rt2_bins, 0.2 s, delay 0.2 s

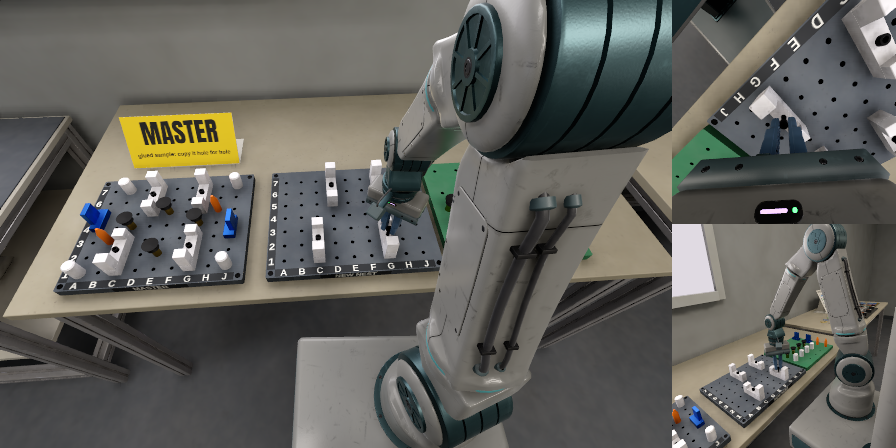R 396 23 74, 1 1 -100, 54 84 1, 11. Base. Head -1 54. Camera -4 149 645, 58 -1 -81, -1 -100 0

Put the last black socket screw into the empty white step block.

0 128 128 124 128 128 128 254 128 128 128 128 128
